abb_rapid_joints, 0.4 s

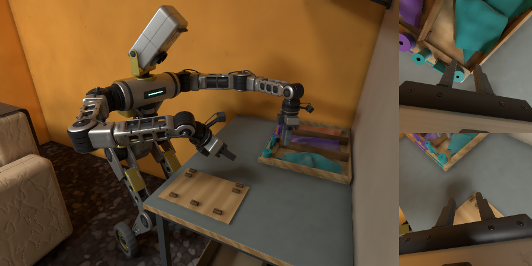R joints 88 35 -82 86 110 -53 -30, 547 -24 898, 21 71 -67, 96 -28 0, 42. L joints 94 33 -89 50 91 -94 59, 592 302 845, 1 0 -100, 67 -74 0, 36. Torso joints 260. Base. Camera 992 -586 1321, -65 63 -44, 70 72 -1
T_ROB_R: MoveAbsJ [87.7,35.4,-81.9,85.6,109.5,-53.1,-29.7], vmax, fine, tool0;
T_ROB_R: g_MoveTo 41.8;
T_ROB_L: MoveAbsJ [93.9,32.8,-89.2,49.7,90.5,-94.0,59.4], vmax, fine, tool0;
T_ROB_L: g_MoveTo 35.9;
Set_torso [259.8];
Set_base [0.0,0.0,0.0];

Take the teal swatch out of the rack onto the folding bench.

T_ROB_R: MoveAbsJ [88.0,35.3,-81.8,85.5,109.7,-53.4,-29.6], vmax, fine, tool0;
T_ROB_L: MoveAbsJ [91.1,33.3,-93.1,52.2,92.4,-88.8,59.7], vmax, fine, tool0;
Set_torso [256.5];
